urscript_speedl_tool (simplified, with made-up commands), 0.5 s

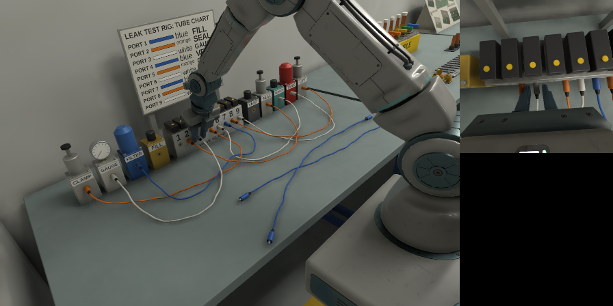R -156 444 850, -27 91 33, 78 0 63, 23. Base. Camera 1353, -6 52 85, 99 12 0

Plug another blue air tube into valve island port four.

speedl(in_tool([-0.087, -0.017, -0.102, 0.22, -0.01, -0.46]), a=5)
rq_move(201)
set_base([0.000, 0.000, 0.000])
